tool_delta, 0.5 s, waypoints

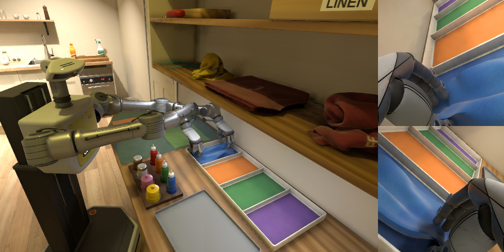R 53 671 967, 6 99 -9, 58 -10 -81, 31, tips 15 27 134, 25 74 135, 7 74 135, -11 43 71. L 230 672 1054, 7 99 -7, -70 10 70, 30, tips 15 -28 134, 25 -74 136, 7 -74 135, -11 -44 71. Base. Camera 699, 1 46 89, 100 -2 0

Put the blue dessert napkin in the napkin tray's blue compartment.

R500498498504501500500t500499500i500500500m500500500r500500500 L498502498496500500501t500501500i500500500m500500500r500500500 B500500500
